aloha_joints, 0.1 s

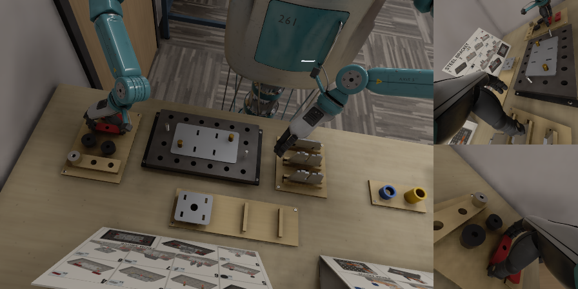R joints 21 69 -51 104 30 -89 130, 333 -508 28, 0 0 -100, -1 -100 0, 75, tips 15 1 125, 21 91 126, 4 91 126. L joints 92 29 -119 129 30 -57 83, 347 32 139, 0 0 -100, -76 65 0, 83, tips 15 2 125, 24 -96 125, 7 -96 125. Torso joints 416. Base. Camera 766 -187 800, -49 2 -87, -12 99 10
[1.606, 0.508, -2.075, 2.259, 0.515, -1.001, 1.449, 0.87, 0.015, 0.002, 0.125, 0.024, -0.096, 0.125, 0.007, -0.096, 0.125, 0.360, 1.207, -0.885, 1.807, 0.529, -1.546, 2.266, 0.78, 0.015, 0.001, 0.125, 0.021, 0.091, 0.126, 0.004, 0.091, 0.126, 0.416, 0.000, 0.000, 0.000]

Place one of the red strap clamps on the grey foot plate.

[1.606, 0.508, -2.075, 2.259, 0.515, -1.001, 1.449, 0.87, 0.015, 0.002, 0.125, 0.024, -0.096, 0.125, 0.007, -0.096, 0.125, 0.360, 1.206, -0.886, 1.807, 0.528, -1.546, 2.266, 0.79, 0.015, 0.003, 0.125, 0.021, 0.091, 0.126, 0.004, 0.091, 0.125, 0.416, 0.000, 0.000, 0.000]
